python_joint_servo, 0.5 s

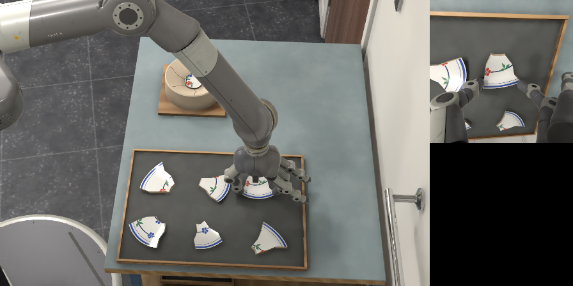R joints 27 72 -14 74 15 39 -22, 593 -387 834, 6 -4 -100, 77 -64 7, 70, tips 0 -49 176, 30 121 160, 0 45 178, -30 116 164. Torso joints 932. Base. Camera -72 -1168 2359, 34 50 -79, 83 -56 0
arm.servo_j([0.467, 1.255, -0.252, 1.287, 0.256, 0.672, -0.377])
arm.gripper.move(0.070)
arm.move_thumb(0.000, -0.049, 0.176)
arm.move_index(0.030, 0.121, 0.160)
arm.move_middle(0.000, 0.045, 0.178)
arm.move_ring(-0.030, 0.116, 0.164)
torso.move(0.932)
base.move(0.000, 0.000, 0.000)

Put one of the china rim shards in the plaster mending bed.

arm.servo_j([0.468, 1.249, -0.252, 1.292, 0.255, 0.674, -0.379])
arm.gripper.move(0.055)
arm.move_thumb(0.000, -0.038, 0.175)
arm.move_index(0.030, 0.105, 0.171)
arm.move_middle(0.000, 0.028, 0.175)
arm.move_ring(-0.030, 0.108, 0.170)
